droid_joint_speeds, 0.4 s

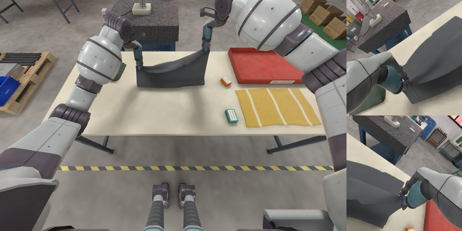R joints 94 39 -68 85 57 -78 41, 864 -194 212, -15 -1 -99, 99 3 -15, 0, tips 22 47 154, 31 64 155, 4 57 153. L joints 66 28 -31 92 34 -96 29, 801 213 134, -23 -1 -97, -97 -3 23, 0, tips 22 -43 154, 30 -64 155, 6 -64 154. Torso joints 487. Base. Head 0 62. Camera 175 0 633, 47 0 -88, 0 -100 0

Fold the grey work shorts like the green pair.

[0.00, -0.29, -0.03, -0.63, 0.02, 0.20, -0.29, 1.00, 0.000, 0.000, 0.000, 0.000, 0.000, 0.000, 0.000, 0.000, 0.000, 0.11, -0.10, -0.05, -0.37, 0.01, 0.10, -0.12, 1.00, 0.000, 0.000, 0.000, 0.000, 0.000, 0.000, 0.000, 0.000, 0.000, 0.003, 0.000, 0.000, 0.000, 0.00, 0.00]
